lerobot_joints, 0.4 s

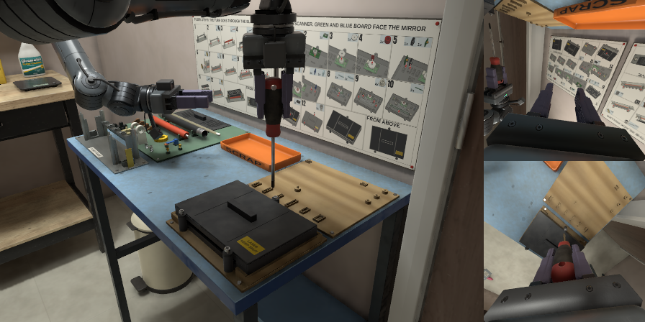R joints -24 18 -21 125 52 -99 105, 261 -245 209, 0 0 -100, 77 -64 0, 32. L joints 7 33 -90 76 52 28 40, 317 54 162, 70 -71 0, 71 70 0, 44. Torso joints 729. Base. Camera -147 -679 385, 56 72 -41, 78 -62 -3
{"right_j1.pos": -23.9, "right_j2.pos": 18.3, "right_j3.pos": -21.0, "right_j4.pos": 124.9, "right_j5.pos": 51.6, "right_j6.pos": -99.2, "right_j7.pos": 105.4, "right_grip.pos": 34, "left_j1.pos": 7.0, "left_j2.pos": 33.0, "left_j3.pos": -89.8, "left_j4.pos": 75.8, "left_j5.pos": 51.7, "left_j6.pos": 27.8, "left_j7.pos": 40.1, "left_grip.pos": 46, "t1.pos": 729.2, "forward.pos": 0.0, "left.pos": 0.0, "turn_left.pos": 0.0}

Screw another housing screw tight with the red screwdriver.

{"right_j1.pos": -28.1, "right_j2.pos": 14.0, "right_j3.pos": -15.7, "right_j4.pos": 126.6, "right_j5.pos": 38.5, "right_j6.pos": -96.9, "right_j7.pos": 65.7, "right_grip.pos": 0, "left_j1.pos": 7.0, "left_j2.pos": 33.0, "left_j3.pos": -89.8, "left_j4.pos": 75.8, "left_j5.pos": 51.7, "left_j6.pos": 27.8, "left_j7.pos": 40.1, "left_grip.pos": 46, "t1.pos": 729.3, "forward.pos": 0.0, "left.pos": 0.0, "turn_left.pos": 0.0}
